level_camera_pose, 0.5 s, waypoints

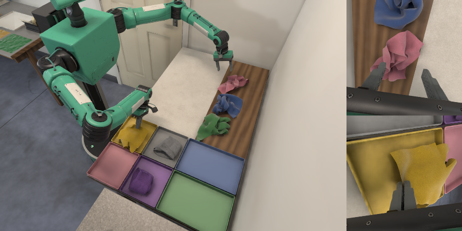R -202 964 672, -21 87 -45, -37 -50 -78, 2. L 333 855 1046, 28 95 -13, -86 30 40, 70. Base. Camera 1013, 0 79 61, 100 0 0
R450741418479587455463450422002 L583714512528595487414530540070 B500500500

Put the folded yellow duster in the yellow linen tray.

R452745424479587455463450421005 L583713512528595487414531540070
